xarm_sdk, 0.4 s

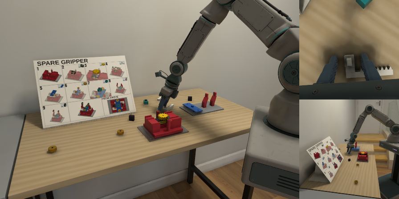R 587 -208 22, 35 0 -94, 1 -100 1, 44. Base. Camera 172 670 415, 46 -82 -34, -87 -49 1
arm.set_servo_cartesian([586.8, -207.6, 21.9, 179.6, -20.6, 0.9])
arm.set_gripper_position(343)
base.move(0.0, 0.0, 0.0)

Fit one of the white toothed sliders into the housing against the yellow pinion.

arm.set_servo_cartesian([586.5, -207.2, 21.8, 179.9, -20.8, 0.8])
arm.set_gripper_position(40)
